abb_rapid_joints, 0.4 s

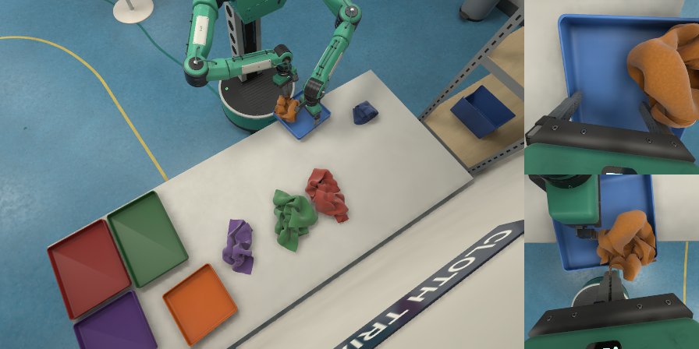R joints 84 39 -96 118 68 -79 72, 526 -121 859, 23 4 -97, 17 -99 0, 2. L joints 80 0 -95 60 82 -80 -28, 666 -84 799, 3 0 -100, -100 -1 -3, 108. Torso joints 582. Base. Camera 1210 -665 2015, -31 17 -94, 52 85 -1
T_ROB_R: MoveAbsJ [84.1,39.0,-96.0,118.4,68.1,-79.5,72.2], vmax, fine, tool0;
T_ROB_R: g_MoveTo 1.7;
T_ROB_L: MoveAbsJ [79.8,-0.1,-94.7,60.3,81.6,-79.7,-28.0], vmax, fine, tool0;
T_ROB_L: g_MoveTo 107.8;
Set_torso [582.4];
Set_base [0.0,0.0,0.0];

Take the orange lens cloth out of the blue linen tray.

T_ROB_R: MoveAbsJ [85.0,39.4,-95.3,119.5,68.7,-80.2,72.6], vmax, fine, tool0;
T_ROB_R: g_MoveTo 0.0;
T_ROB_L: MoveAbsJ [79.2,0.4,-96.4,62.2,78.4,-76.9,-25.7], vmax, fine, tool0;
T_ROB_L: g_MoveTo 107.9;
Set_base [-0.1,0.0,0.0];
